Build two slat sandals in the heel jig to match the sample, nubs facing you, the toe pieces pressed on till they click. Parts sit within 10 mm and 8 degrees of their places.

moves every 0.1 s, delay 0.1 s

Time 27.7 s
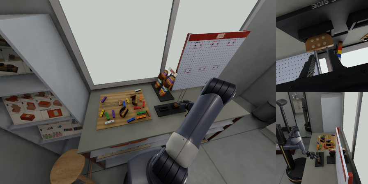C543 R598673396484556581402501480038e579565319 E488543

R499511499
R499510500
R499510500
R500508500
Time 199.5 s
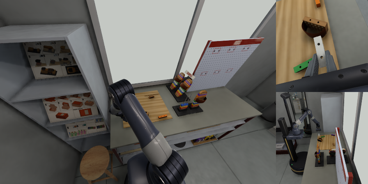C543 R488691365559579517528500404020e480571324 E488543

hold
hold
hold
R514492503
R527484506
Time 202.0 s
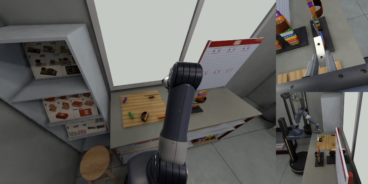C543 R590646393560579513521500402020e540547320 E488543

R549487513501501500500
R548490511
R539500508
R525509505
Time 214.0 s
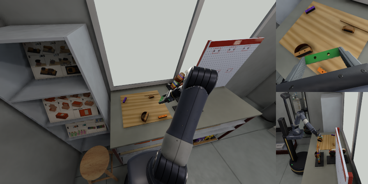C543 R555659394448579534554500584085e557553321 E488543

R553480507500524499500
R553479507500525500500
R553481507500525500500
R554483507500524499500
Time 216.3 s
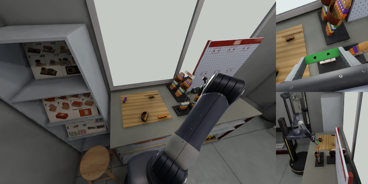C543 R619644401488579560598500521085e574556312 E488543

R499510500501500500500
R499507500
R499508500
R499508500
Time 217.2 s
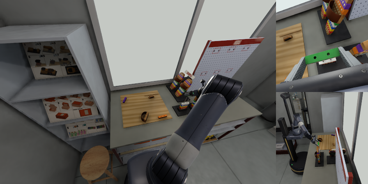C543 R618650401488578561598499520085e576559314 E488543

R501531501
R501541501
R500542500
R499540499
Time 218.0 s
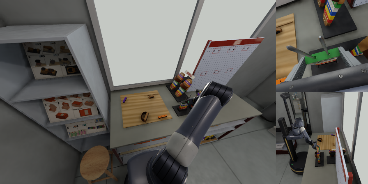C543 R619677402488578561598500521085e583573322 E488543

R499501499500500500500
hold
R499499499
hold
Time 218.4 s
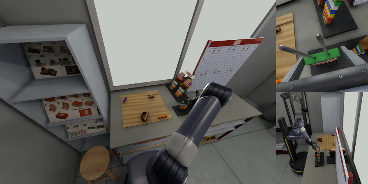C543 R619678401488578561598500520097e583573322 E488543

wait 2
R500489491
R497481483
R483484479498503503500
R467494480495506507513
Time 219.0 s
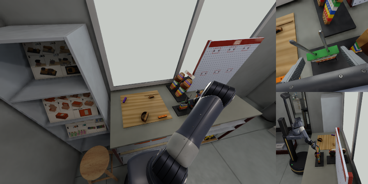C543 R618674398488578561598500520097e582569319 E488543

R456501480490512512500
R450505479486519518500
R448508479483524520500
R448509481480527520500
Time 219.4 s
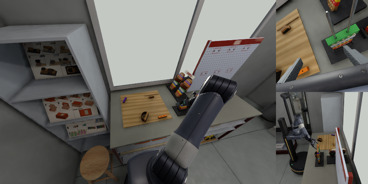C543 R601674389484584553598519500110e574560317 E488543

R447509483478530518500
R448508485478532515500
R449507486479533512500
R448506486479534509500
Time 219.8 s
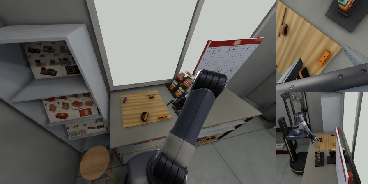C543 R579678382480592534580536451110e564556320 E488543

R449506487480535506500
R453505490482535503500
R454506493484536500500
R455507494486536498500
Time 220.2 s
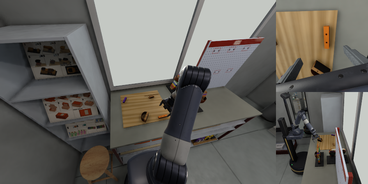C543 R557681377484597515540521411110e550553324 E488543

R454507495488536496500
R451507495490537495500
R450508497493533494500
R451510499496526495500
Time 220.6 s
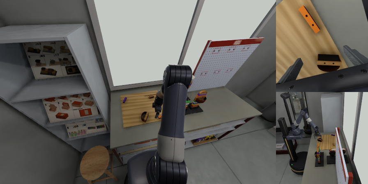C543 R536684375494600503488502401110e535554328 E488543

R462513500499516497500
R478517501500507499500
R490514501500503500500
hold
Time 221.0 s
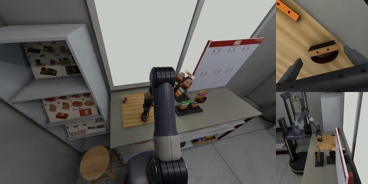C543 R520690375500600500463500407110e524558333 E488543

R500500499
hold
hold
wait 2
R502500499
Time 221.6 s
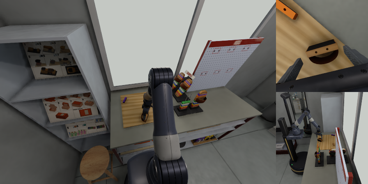C543 R519692375500600500462500408110e523560334 E488543

hold
hold
R501501499
R501511498
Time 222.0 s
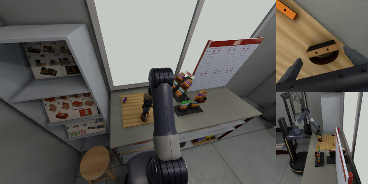C543 R519692375500600500462500408110e523560334 E488543

R502521498500499500500
R502523499
R502520499
R501511499
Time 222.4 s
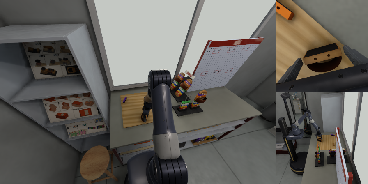C543 R520700375500600499462500407110e523565338 E488543

hold
hold
R500499499500500500474
hold
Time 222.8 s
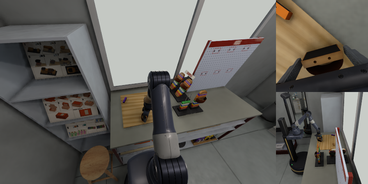C543 R520702375500600500462500407110e523567339 E488543

hold
hold
R501498499
R500490499
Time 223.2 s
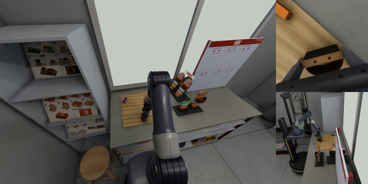C543 R520702375500600499462500407096e523567339 E488543

R500481499
R500473499
R500469500
R500471500
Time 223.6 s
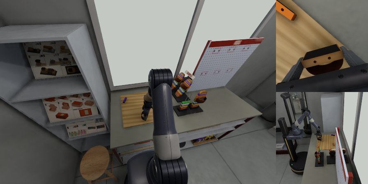C543 R520693375500600500462500407095e523562335 E488543

R500477499
R500487499
hold
hold
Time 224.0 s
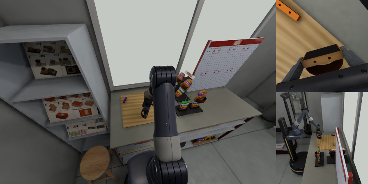C543 R520686375500600500462500407095e524556330 E488543

R511491503501498500500
R522480506501495500500
R532472508500489500500
R537469509500481500500
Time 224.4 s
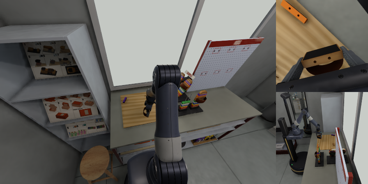C543 R526680377500600500468500405095e527553328 E488543

R539469510500473500500
R539471511500468500500
R541471513500466500500
R543470514500466500500
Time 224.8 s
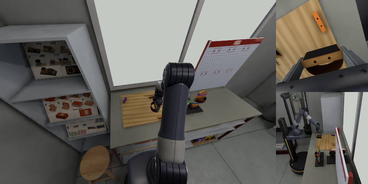C543 R543667382500600500510500400095e535549322 E488543

R545469513500465499500
R546470511500465499500
R545473511500466500500
R546475512500465500500
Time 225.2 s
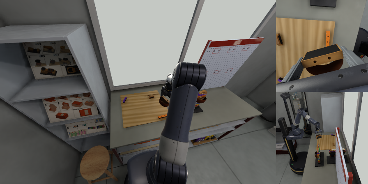C543 R563654387500600500558500419095e543548320 E488543

R548476512500464500500
R547478511500466499500
R547479511500466499500
R548480511500465500500
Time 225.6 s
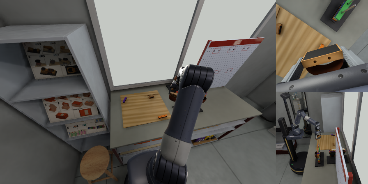C543 R583644393500600500591500459095e552551321 E488543

R550483513501466500500
R550486514501468500500
R548490513500474499500
R544494512500482499500
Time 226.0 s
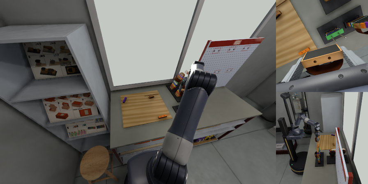C543 R605637398499600500600501508095e563560326 E488543

R534503510500491500500
R523510506500496500500
R511509503501499499500
hold
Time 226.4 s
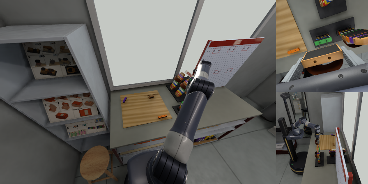C543 R618639402499600499598501521095e572574331 E488543

hold
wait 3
R499498499
R498498499
hold
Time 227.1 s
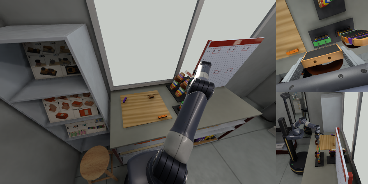C543 R619640402500600500598500520095e572575332 E488543

hold
hold
R500502495
R500505492500499500500
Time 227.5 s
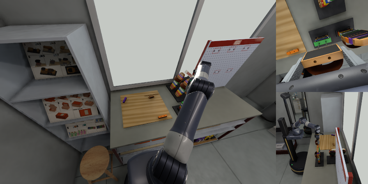C543 R618640402500600500598500520095e572575332 E488543

R500506493
R499506497
R499507499
R499508499
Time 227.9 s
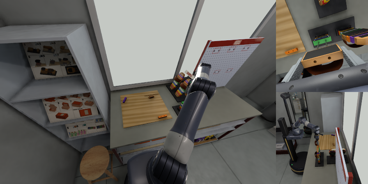C543 R619643400500600500598500521095e572573330 E488543

R499505499
hold
hold
R500512499
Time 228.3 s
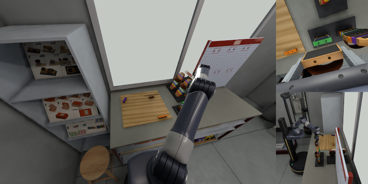C543 R618645400500600500598500521095e572573331 E488543

R500526500
R499534500
R499535499
R499533498
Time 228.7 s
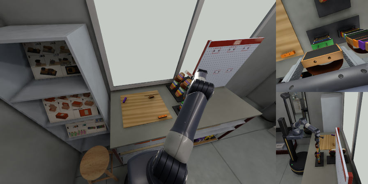C543 R618657401500600500598500521095e573576332 E488543

R499526498
R499517499
R500508500500500500514
R500502499500500500512
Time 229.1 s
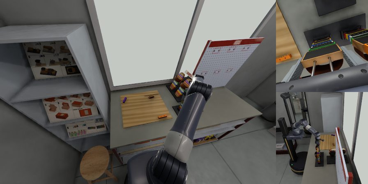C543 R618667400500600500598500521095e574580334 E488543

R499500499
hold
hold
hold
R500486498
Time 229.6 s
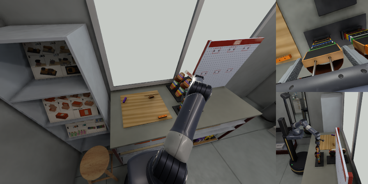C543 R618668401500600500598500521107e574581334 E488543

R499473498501501500500
R497463495503504498500
R493463489505508497500
R483473480506512496500
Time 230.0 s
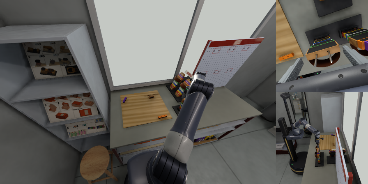C543 R618658400501600502598499518107e572574331 E488543

R471488473506513495500
R461504475504510496500
R458516480501505497500
R458523483498502499500
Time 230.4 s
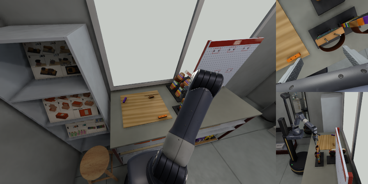C543 R607652391508599509600491501107e563556321 E488543

R459524484
R458527486498499501500
R459528488499498502500
R461532490498496504500
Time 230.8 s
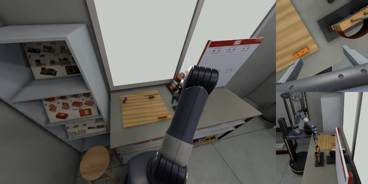C543 R589663384510599507600490500107e555552321 E488543

R464534492498494504500
R466536493498491504500
R468536492497489503500
R471539491497488503500
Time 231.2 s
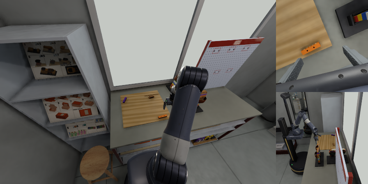C543 R572678381504600505599496509107e551555326 E488543

R475540492497489502500
R485534495498493501500
R493526498499497501500
R498514499
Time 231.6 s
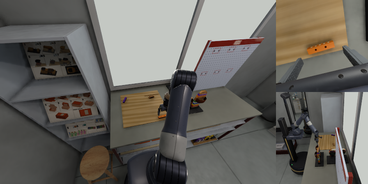C543 R562695378501600501597499524107e549564335 E488543

hold
hold
hold
hold
R501500500
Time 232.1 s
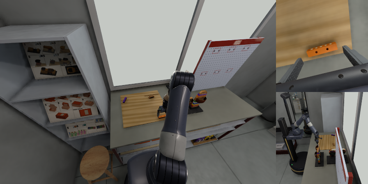C543 R562699378500600500597500525107e550567337 E488543

hold
hold
hold
R499510500
R498520501
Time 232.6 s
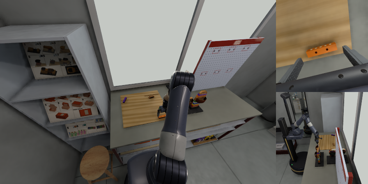C543 R562699378500600500597500525107e550567337 E488543

R498523501
R499520500
R500512500
hold
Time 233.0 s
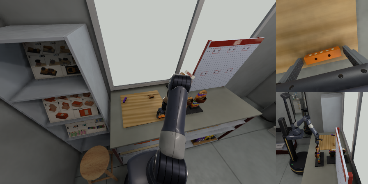C543 R561708379500600500597500525107e551574341 E488543

hold
R500499498500500500473
hold
hold
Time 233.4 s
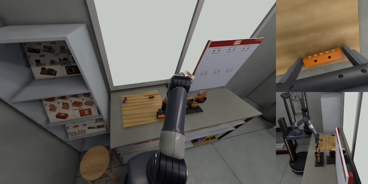C543 R561709379500600500597500525105e551575342 E488543

hold
hold
hold
R500498500
R500490499
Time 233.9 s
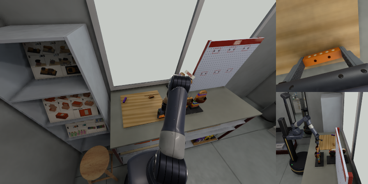C543 R561709379500600500597500525091e551575342 E488543

R500480499
R501473499
R501469499
R500471499
